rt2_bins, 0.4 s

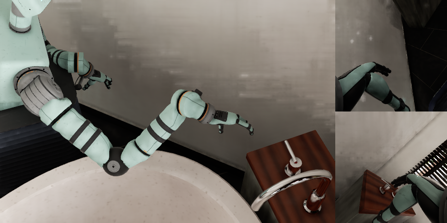R 674 -487 863, 33 -20 -92, 78 -48 39, 81, tips 13 -11 103, 18 89 104, 3 90 105. L 305 27 606, -24 17 -96, -97 5 25, 81, tips 13 10 103, 18 -89 104, 3 -90 105. Camera 268 -1172 2166, 14 53 -84, 95 -32 -4

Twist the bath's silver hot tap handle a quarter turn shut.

1 128 128 128 128 128 128 0 128 128 128 128 128 128 128 128 128 128 128 128 128 128 128 0 128 128 128 128 128 128 128 128 128
